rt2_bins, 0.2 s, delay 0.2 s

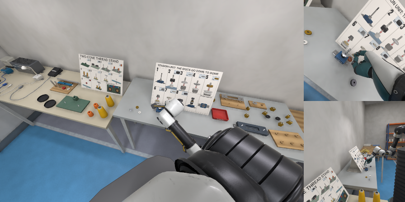R 365 -362 56, 0 0 -100, 79 -61 0, 0, tips 32 78 94, 29 110 121, 5 40 64, -10 37 59, -22 38 54. Base. Head -32 50. Camera 56 -45 688, 54 -34 -77, -53 -85 0

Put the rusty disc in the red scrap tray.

0 128 128 120 128 128 128 255 128 128 128 128 128 128 128 128 128 128 128 128 128 128 128 128 128 128 128 128
